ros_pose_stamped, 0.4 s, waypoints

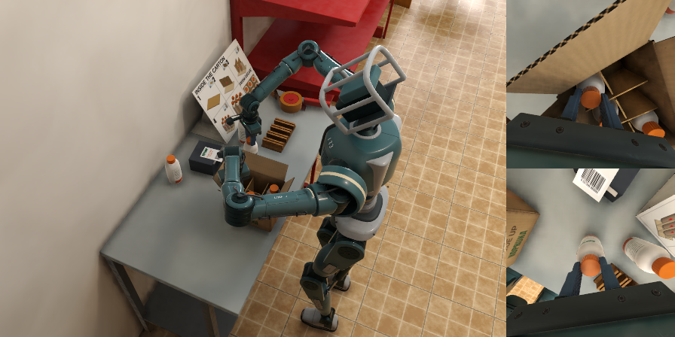R 486 -109 1003, 0 0 -100, 77 -64 0, 32. L 436 163 1012, 0 0 -100, -72 -69 0, 33. Base. Camera -48 1089 2432, 25 -58 -78, -92 -39 -1
right_pose: {position: {x: 0.4861, y: -0.1085, z: 1.0029}, orientation: {x: -0.904, y: -0.427, z: 0.000, w: 0.001}}
right_gripper: {position: 0.0320}
left_pose: {position: {x: 0.4356, y: 0.1632, z: 1.0119}, orientation: {x: -0.921, y: 0.391, z: 0.000, w: 0.000}}
left_gripper: {position: 0.0328}
base: {forward: 0.0000, left: 0.0000, turn_left: 0.000}

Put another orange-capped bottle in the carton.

right_pose: {position: {x: 0.4860, y: -0.1085, z: 1.0028}, orientation: {x: -0.904, y: -0.427, z: 0.000, w: 0.001}}
right_gripper: {position: 0.0114}
left_pose: {position: {x: 0.4356, y: 0.1632, z: 1.0119}, orientation: {x: -0.921, y: 0.391, z: -0.001, w: 0.001}}
left_gripper: {position: 0.0468}
base: {forward: 0.0000, left: 0.0002, turn_left: 0.000}
